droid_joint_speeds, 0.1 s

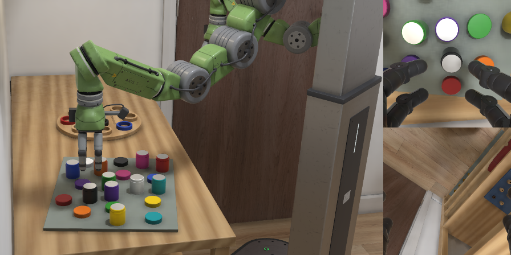R joints -17 -36 89 65 106 164 32, 411 -96 140, 0 0 -100, 0 100 0, 126, tips 18 -74 147, 18 74 147, -18 74 147, -18 -74 147. L joints 76 30 23 63 112 157 -9, 211 713 119, 0 -1 -100, -70 71 -1, 43, tips 18 30 146, 18 -29 146, -18 -29 146, -18 29 146. Torso joints 682. Base. Camera -798 1706 802, 54 -75 -39, -80 -60 5

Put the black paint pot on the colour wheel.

[0.00, 0.00, 0.00, 0.00, 0.00, 0.00, 0.00, 0.00, 0.000, 0.000, 0.000, 0.000, 0.000, 0.000, 0.000, 0.000, 0.000, 0.000, 0.000, 0.000, 0.02, 0.06, -0.15, 0.04, 0.16, -0.17, 0.18, 0.66, 0.000, 0.000, 0.000, 0.000, 0.000, 0.000, 0.000, 0.000, 0.000, 0.000, 0.000, 0.000, 0.000, 0.000, 0.000, 0.00]
